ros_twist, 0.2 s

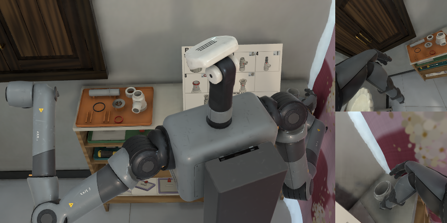R 401 -559 38, 88 -1 -47, -1 -100 0, 81, tips 17 -3 124, 28 94 125, 6 96 125, -13 40 67. L 415 475 363, 0 0 -100, -100 0 0, 96, tips 17 13 122, 29 -106 123, 6 -107 125, -18 -107 121. Base. Camera -551 308 1325, 63 -18 -75, -33 -94 -6

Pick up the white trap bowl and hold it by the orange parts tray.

right_twist: {linear: {x: 0.044, y: 0.011, z: -0.031}, angular: {x: 0.00, y: 0.00, z: 0.03}}
right_gripper: {position: 0.072}
right_thumb: {thumb_x: 0.000, thumb_y: 0.019, thumb_z: 0.001}
right_index: {index_x: -0.001, index_y: -0.008, index_z: 0.005}
right_middle: {middle_x: 0.000, middle_y: -0.012, middle_z: 0.000}
right_ring: {ring_x: 0.000, ring_y: -0.004, ring_z: -0.014}
left_twist: {linear: {x: 0.000, y: 0.000, z: 0.000}, angular: {x: 0.00, y: 0.00, z: 0.00}}
left_gripper: {position: 0.096}
left_thumb: {thumb_x: 0.000, thumb_y: 0.000, thumb_z: 0.000}
left_index: {index_x: 0.000, index_y: 0.000, index_z: 0.000}
left_middle: {middle_x: 0.000, middle_y: 0.000, middle_z: 0.000}
left_ring: {ring_x: 0.000, ring_y: 0.000, ring_z: 0.000}
cmd_vel: {linear: {x: 0.000, y: 0.000}, angular: {z: 0.00}}
